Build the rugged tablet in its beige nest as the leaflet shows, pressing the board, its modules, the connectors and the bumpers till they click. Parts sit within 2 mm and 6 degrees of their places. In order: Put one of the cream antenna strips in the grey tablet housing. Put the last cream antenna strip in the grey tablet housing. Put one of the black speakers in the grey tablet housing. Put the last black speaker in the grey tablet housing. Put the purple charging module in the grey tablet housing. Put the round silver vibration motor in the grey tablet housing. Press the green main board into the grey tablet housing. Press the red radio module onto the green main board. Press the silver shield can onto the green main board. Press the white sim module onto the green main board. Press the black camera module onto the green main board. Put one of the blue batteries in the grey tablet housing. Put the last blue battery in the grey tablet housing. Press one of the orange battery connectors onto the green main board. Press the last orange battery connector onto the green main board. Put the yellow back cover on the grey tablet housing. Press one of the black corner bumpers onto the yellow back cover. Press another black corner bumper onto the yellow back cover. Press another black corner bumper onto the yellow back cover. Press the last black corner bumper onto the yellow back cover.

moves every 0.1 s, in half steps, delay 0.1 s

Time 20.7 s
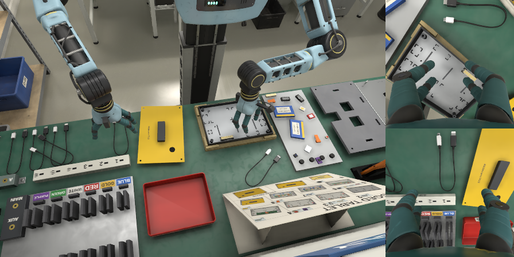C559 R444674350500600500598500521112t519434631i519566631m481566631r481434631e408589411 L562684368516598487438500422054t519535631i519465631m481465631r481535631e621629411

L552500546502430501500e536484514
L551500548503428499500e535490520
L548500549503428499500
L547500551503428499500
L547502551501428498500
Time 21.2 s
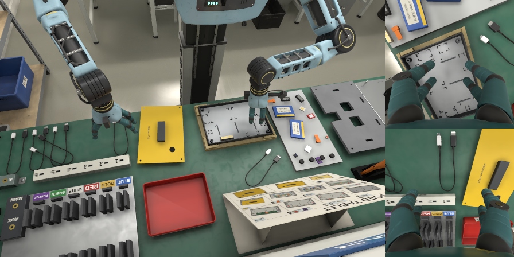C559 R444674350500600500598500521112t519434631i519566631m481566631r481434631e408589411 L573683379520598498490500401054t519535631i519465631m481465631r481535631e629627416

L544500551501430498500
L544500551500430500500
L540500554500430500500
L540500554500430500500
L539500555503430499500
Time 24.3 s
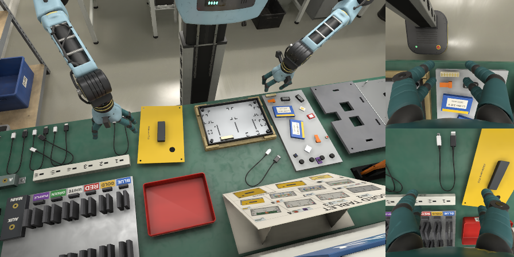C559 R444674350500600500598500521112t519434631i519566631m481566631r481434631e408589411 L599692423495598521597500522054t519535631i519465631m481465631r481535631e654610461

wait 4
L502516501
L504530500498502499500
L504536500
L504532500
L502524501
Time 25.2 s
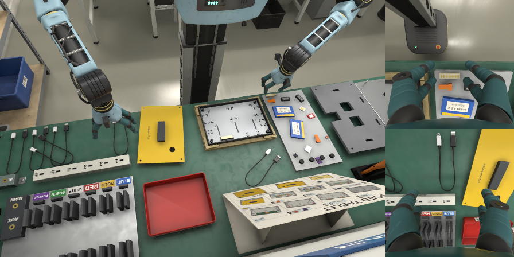C559 R444674350500600500598500521112t519434631i519566631m481566631r481434631e408589411 L600696423496598520598500522054t519535631i519465631m481465631r481535631e653612461

L501516503t500494500i500506500m500506500r500494500
Lt500488500i500512500m500512500r500488500
L501504503t500488500i500512500m500512500r500488500
L500502500t500487500i500512500m500512500r500488500
Lt500497500i500505500m500506500r500494500
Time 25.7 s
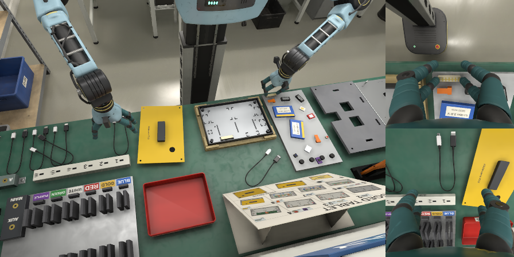C559 R444674350500600500598500521112t519434631i519566631m481566631r481434631e408589411 L600699423496598520598500521036t519526631i519474631m481474631r481526631e652614461

Lt500491497i500513496m500514496r500486496
Lt500482491i500527487m500530486r500469486
Lt500472485i500539475m500544473r500456473
Lt500477487i500533477m500547469r500453469
Lt500484491i500523484
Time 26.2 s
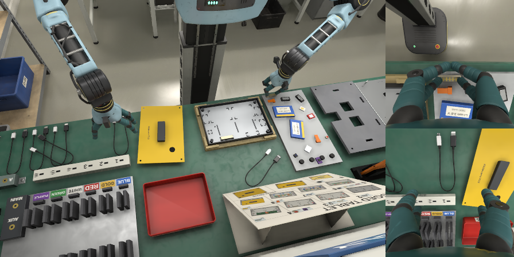C559 R444674350500600500598500521112t519434631i519566631m481566631r481434631e408589411 L600699423496598520598500521000t519507625i519497624m481477631r481523632e652614461

Lt500485492i500521486m500546470
L501496503r500454470
L501486503t500486492m500545471r500455471
L501472503t500486492i500520486m500545472r500455472
L501460503m500544472
L501456503m500544473
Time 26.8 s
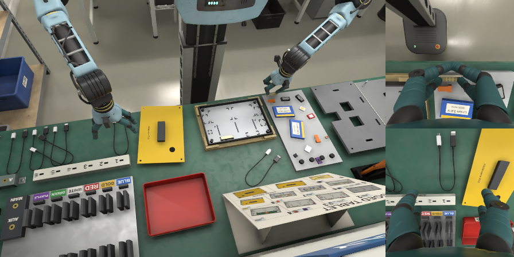C559 R444674350500600500598500521112t519434631i519566631m481566631r481434631e408589411 L600697423496598520598500522000t519507626i519497624m481477631r481523632e653613461

L501460503t500487493i500519487r500456473
L501472503
hold
Lm500543473
hold
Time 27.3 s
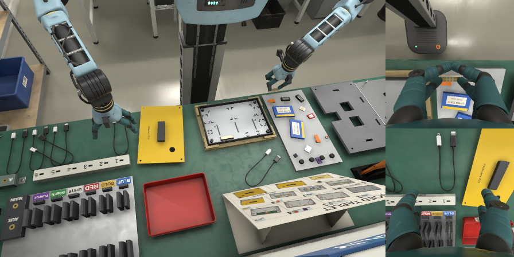C559 R444674350500600500598500521112t519434631i519566631m481566631r481434631e408589411 L600690423496598520598500521000t519507626i519497624m481477631r481523632e654609461

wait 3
L500484500
L498470492
L492462470
L485468443
L474478410
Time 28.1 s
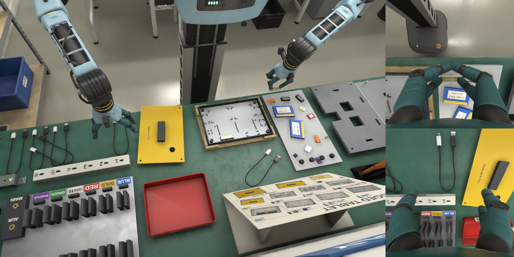C559 R444674350500600500598500521112t519434631i519566631m481566631r481434631e408589411 L599686420496598520598500521000t519507626i519497624m481477631r481523632e654608461

L464490387
L453496375
L444498374500500500500
L433498377
L425498382
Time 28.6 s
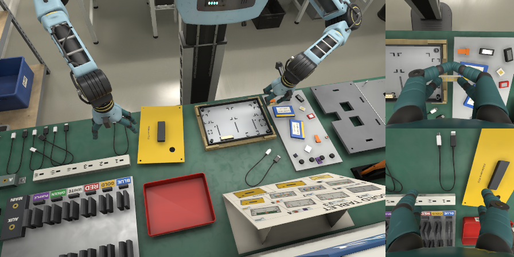C559 R444674350500600500598500521112t519434631i519566631m481566631r481434631e408589411 L592684398495598521598500522000t519507626i519497624m481477631r481523632e645626444

L417500389
L414504397
L427524418
L446546443
L469556470
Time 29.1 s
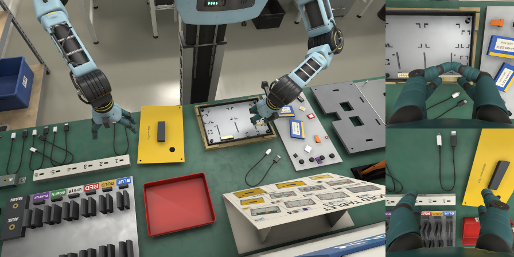C559 R444674350500600500598500521112t519434631i519566631m481566631r481434631e408589411 L574686374496597522598499522000t519507626i519497624m481477631r481523632e627634422

L488552488
L498536499
hold
hold
hold
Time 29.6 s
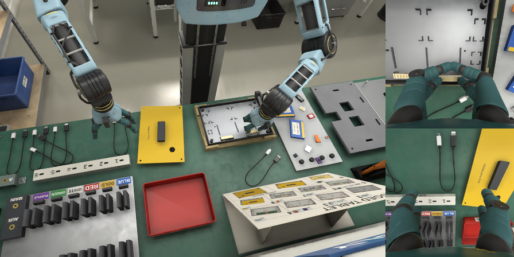C559 R444674350500600500598500521112t519434631i519566631m481566631r481434631e408589411 L571694371496598521598500522000t519507626i519497624m481477631r481523632e621636420

hold
hold
hold
L502500504
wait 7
L503502502
L503506502502500501500
L503508502
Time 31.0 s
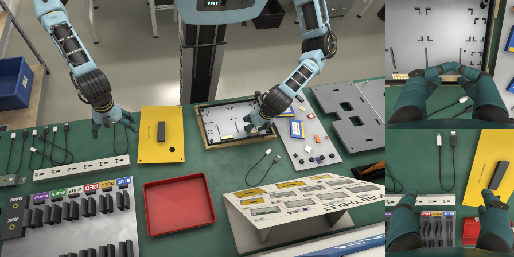C559 R444674350500600500598500521112t519434631i519566631m481566631r481434631e408589411 L572695371496598520598500522000t519507626i519497624m481477631r481523632e621636420

L502508504
L502508504
L501508503
L501508503
L501506503
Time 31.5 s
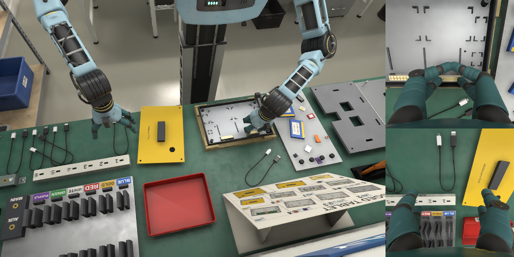C559 R444674350500600500598500521112t519434631i519566631m481566631r481434631e408589411 L572697371495598521598500522000t519507626i519497624m481477631r481523632e621637420

hold
L502502501
hold
hold
hold
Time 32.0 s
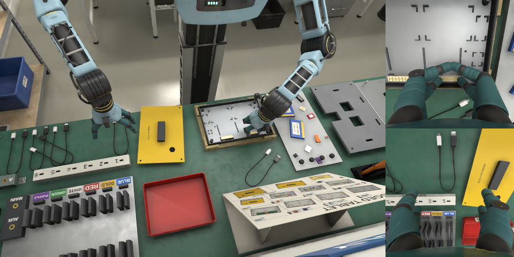C559 R444674350500600500598500521112t519434631i519566631m481566631r481434631e408589411 L572697371495598521598500522000t519507626i519497624m481477631r481523632e621637420

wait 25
L501498503i500518488m500543474r500457474
Lt500496498i500508496m500533484r500467484
Lt500513504i500486505m500509496r500491496
Lt500526505i500470507m500490499r500509499
Lt500525505i500469507m500487500r500513500
Lt500516502i500478503m500485500r500515500
Lm500492500r500508500
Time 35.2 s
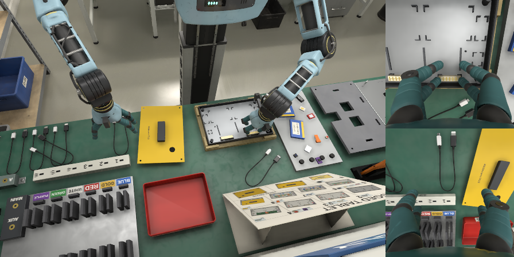C559 R444674350500600500598500521112t519434631i519566631m481566631r481434631e408589411 L572697371495598521598500522037t519529631i519476631m481472631r481528631e621637420

Lm500498500r500502500
L501498503
L501486503
L502470504
L506446506
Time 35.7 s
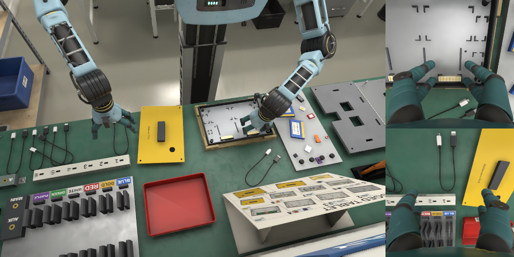C559 R444674350500600500598500521112t519434631i519566631m481566631r481434631e408589411 L572697371495598521598500522053t519535631i519465631m481465631r481535631e621637420

L513432514t500499500i500501500m500501500r500499500
L536438537t500496499i500507499m500506499r500493499
L560454563500498500500t500498500i500502500m500503500r500497500
L581474587t500493499i500511499m500511499r500489499
L591488597t500500501i500500501m500500501r500500501
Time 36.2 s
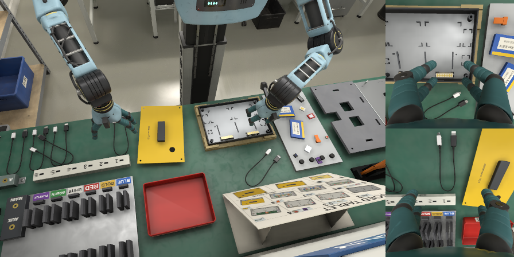C559 R444674350500600500598500521112t519434631i519566631m481566631r481434631e408589411 L576685376495598520598500522047t519532631i519469631m481468631r481532631e628634424

L595496602t500496499i500506499m500506499r500494499
L595500602t500501500i500497500m500498500r500503500
L595500602m500498500r500502500
L595500602501498498500i500497501
L595500602
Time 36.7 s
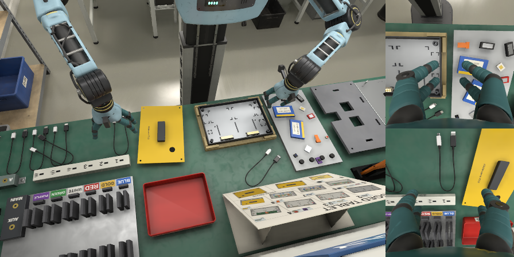C559 R444674350500600500598500521112t519434631i519566631m481566631r481434631e408589411 L596684396495598520597500523042t519530631i519471630m481471631r481529631e646624445

L592500600
L581514587
L564528570
L542542543
L521546524
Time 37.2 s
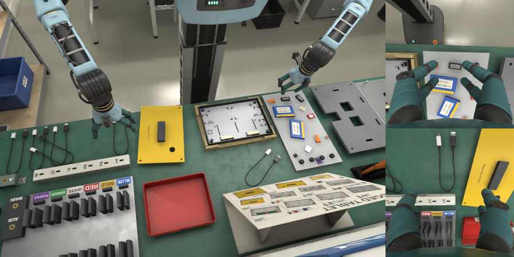C559 R444674351500600500598500521112t519434631i519566631m481566631r481434631e408589411 L613686416495598520597500524044t519530631i519470631m481470631r481530631e656601462

L508534510
hold
hold
hold
hold
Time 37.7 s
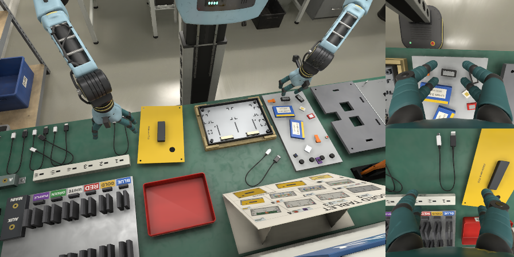C559 R444674350500600500598500521112t519434631i519566631m481566631r481434631e408589411 L616692418495598520597500524044t519530631i519470631m481470631r481530631e656602463

hold
hold
L500500500
hold
hold
L499500502
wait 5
L500514504500514500500
L501530505500524500500
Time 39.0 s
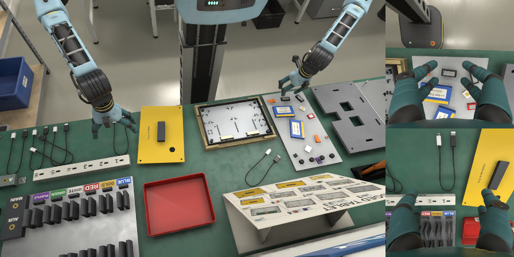C559 R444674350500600500598500521112t519434631i519566631m481566631r481434631e408589411 L616692418495598520597500523044t519530631i519470631m481470631r481530631e656602463

L501536505500522500500
L501532505
L500524504
L501516503t500495500i500506499m500506500r500494500
Lt500489500i500512499m500512500r500488500
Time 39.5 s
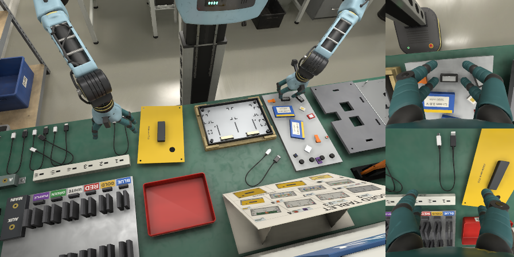C559 R444674350500600500598500521112t519434631i519566631m481566631r481434631e408589411 L616699419498598521599500512044t519530631i519470631m481470631r481530631e655607462

L501504503t500489500i500512500r500488500
Lt500489500i500512500m500512500r500488500
Lt500497500i500504499m500504499r500496499
L502502501t500488495i500518492m500520492r500481492
Lt500479489i500532481m500535480r500466480
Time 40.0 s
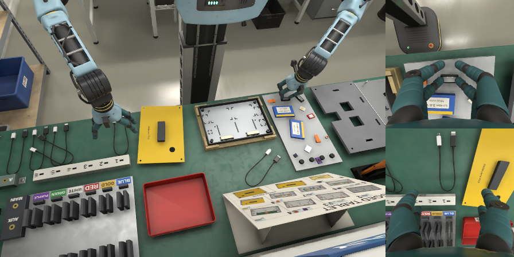C559 R444674350500600500598500521112t519434631i519566631m481566631r481434631e408589411 L616699419498598521599500512016t519517631i519484630m481481631r481518631e655607462

Lt500473484i500538472m500545469r500456469
Lt500482488i500527479m500545468r500456468
Lt500482489i500525481
L502500501
L502494501
L501484503
L501470503
L498458503
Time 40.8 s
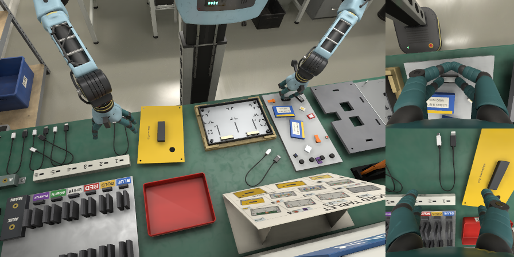C559 R444674350500600500598500521112t519434631i519566631m481566631r481434631e408589411 L616699419498598521599500512000t519507626i519498624m481481631r481518631e655607462

L499456502
L499460502
hold
L501488503
hold
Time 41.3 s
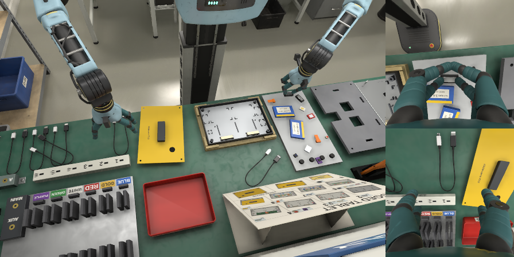C559 R444674350500600500598500521112t519434631i519566631m481566631r481434631e408589411 L616691419498598521599500512000t519507626i519498624m481481631r481518631e656601463

hold
hold
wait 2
L498484499499502502500
L492468498499504502500
L471462490500514500500
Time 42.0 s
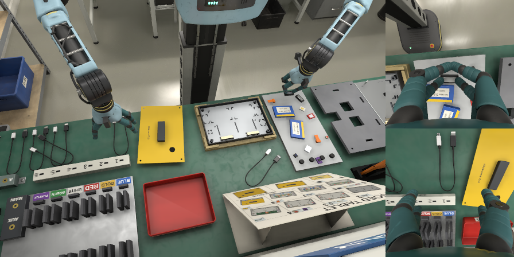C559 R444674350500600500598500521112t519434631i519566631m481566631r481434631e408589411 L616689419497598521599500512000t519507626i519498624m481481631r481518631e656600463

L448466481500526500500
L424478472500536500500
L409488465500544500500
L401496463500546500500
L399498462498548499500
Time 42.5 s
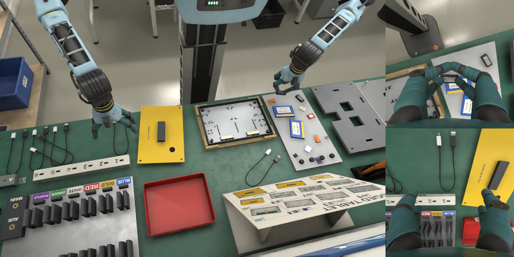C559 R444674350500600500598500521112t519434631i519566631m481566631r481434631e408589411 L603684414502598521599500490000t519507626i519498624m481481631r481518631e654611458

L399500462498548499500
L399498462500548500500e432578414
L399498462500548500500e434554403
L399498462500548500500e437532394
L401498463499548502500e438512387
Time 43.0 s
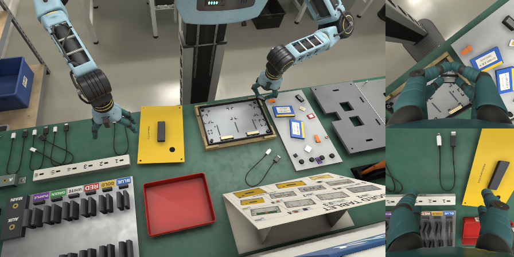C559 R444674350500600500598500521112t519434631i519566631m481566631r481434631e408589411 L582684405509598519590500456000t519507626i519498624m481481631r481518631e640631441

L401498463499548502500e435498385
L401498463499548502500e431486388
L401498463499548502500e426476389
L403498464499548502500e420466395
L403498464499548502500e415460404
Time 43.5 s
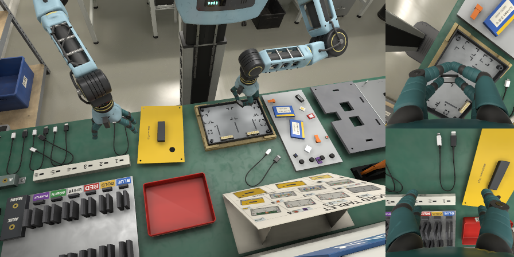C559 R444674350500600500598500521112t519434631i519566631m481566631r481434631e408589411 L561684396516598515569500427000t519507626i519498624m481481631r481518631e625631417

L403498464499548502500e408466420
L403498464499548502500
L403500464499548502500
L405504465498546503500
L419524471498538503500
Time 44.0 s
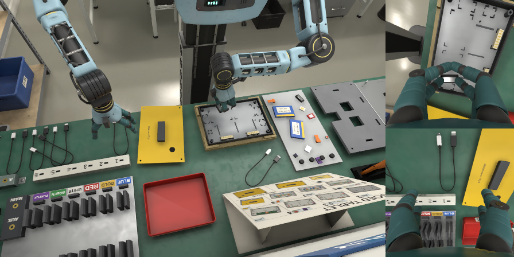C559 R444674350500600500598500521112t519434631i519566631m481566631r481434631e408589411 L540684388520598509539500408000t519507626i519498624m481481631r481518631e606625401

L440544479498530503500
L465554489
L484552495
L497534501499502502500
L501518503
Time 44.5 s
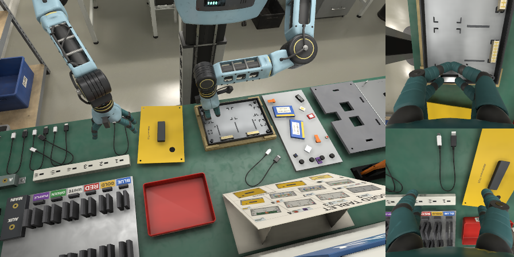C559 R444674350500600500598500521112t519434631i519566631m481566631r481434631e408589411 L530693384521598505523500403000t519507626i519498624m481481631r481518631e592625399

hold
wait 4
L502498504
hold
hold
hold
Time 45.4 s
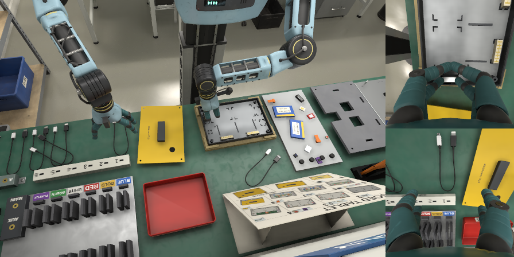C559 R444674350500600500598500521112t519434631i519566631m481566631r481434631e408589411 L530694384520598505523500403000t519507626i519498624m481481631r481518631e592626399

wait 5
L503504502499502502500
L504508500499504502500
L504510500
L502508501
L502508501
L501508503
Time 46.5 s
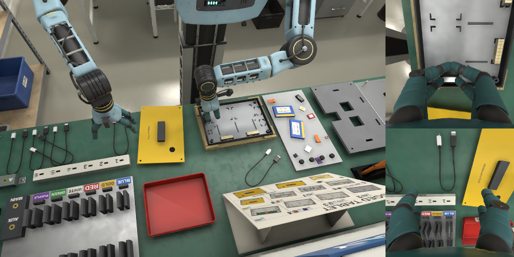C559 R444674350500600500598500521112t519434631i519566631m481566631r481434631e408589411 L530696384520598504521500402000t519507626i519498624m481481631r481518631e592627400

L501508503
L501506503
hold
hold
hold
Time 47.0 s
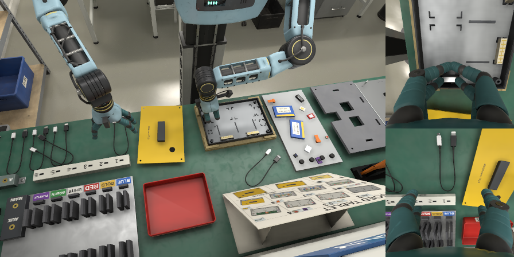C559 R444674350500600500598500521112t519434631i519566631m481566631r481434631e408589411 L530697384520598504521500402000t519507626i519498624m481481631r481518631e592627400

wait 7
L502498501t500483490m500544469r500456469
Lt500491495i500515491m500535480r500466480
Lt500508503i500492503m500511495r500490495
Lt500521505i500475507m500492500r500509500
Lt500521504i500473506m500488500r500513500
Lt500515502i500479504m500486500r500514500
Lm500492500r500508500
Lm500498500r500502500
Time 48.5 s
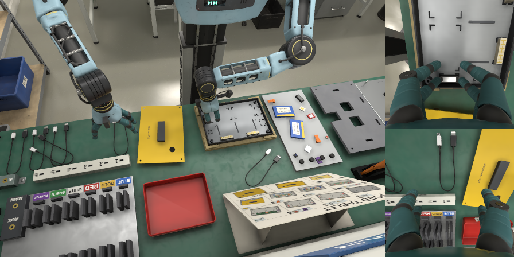C559 R444674350500600500598500521112t519434631i519566631m481566631r481434631e408589411 L530697384520598504521500402033t519526631i519477630m481474631r481526631e592627400

hold
hold
L502484504
L503466502500502500500
L511442502500506500500
L522428501500514500500
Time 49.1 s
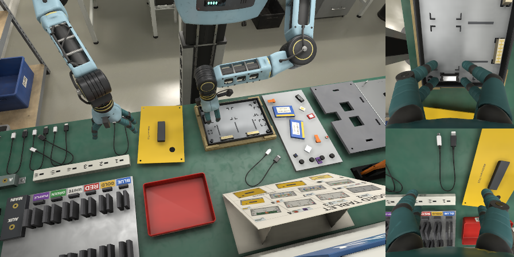C559 R444674350500600500598500521112t519434631i519566631m481566631r481434631e408589411 L530695384520598504521500402043t519530631i519471631m481470631r481530631e592626399

L548438500500532500500
L574456500500552500500
L593476499501564498500
L602490500501568498500
L603498502501570498500
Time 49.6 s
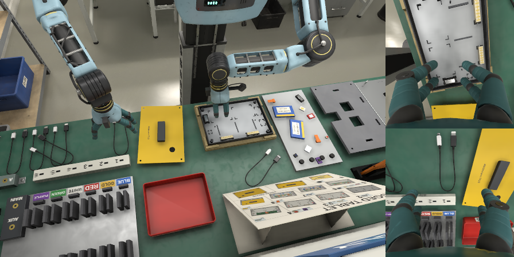C559 R444674350500600500598500521112t519434631i519566631m481566631r481434631e408589411 L538684383519598500501499400043t519530631i519470631m481470631r481530631e605620397

L602500504501570498500
L601498506499570497500
L600498507499570497500
L600500512501570498500
L598500515501570498500
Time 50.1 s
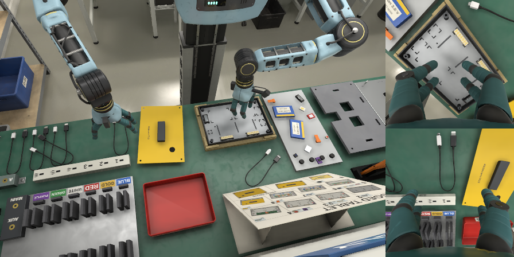C559 R444674350500600500598500521112t519434631i519566631m481566631r481434631e408589411 L562684383517598488447499415043t519530631i519470631m481470631r481530631e626611402

L596500519500570500500
L595500521500570500500
L593500527500570500500
L593498531500570500500
L591498535500570500500
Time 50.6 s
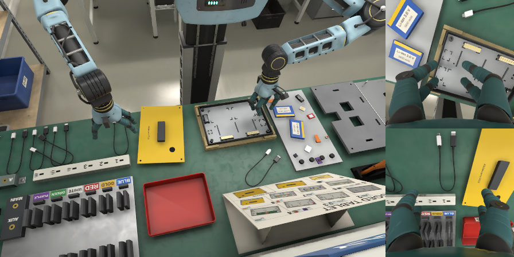C559 R444674350500600500598500521112t519434631i519566631m481566631r481434631e408589411 L582684386509598482412499453043t519530631i519470631m481470631r481530631e645602417

L590498536500570500500
L588500540500570500500
L588500544498570499500
L586500548498570499500
L584500551498570499500
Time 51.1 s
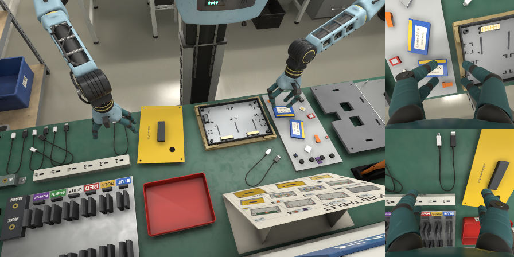C559 R444674350500600500598500521112t519434631i519566631m481566631r481434631e408589411 L599684393500598480400499498043t519530631i519470631m481470631r481530631e657594444

L582500555498570499500
L583500556499570497500
L584500558499572497500e480484609
L582502557501572498500
L578514557500566500500
